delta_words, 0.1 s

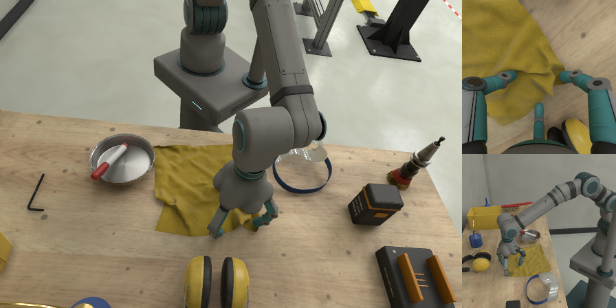R 103 635 324, 1 100 -2, 34 -2 -94, 92, tips 0 -60 179, 48 28 179, -44 26 179. Camera 654, 12 78 62, 99 -15 0

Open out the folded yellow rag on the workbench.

R right 2 down 1 near 1 tipaway 0 open 9t500499500i505503500m491505500
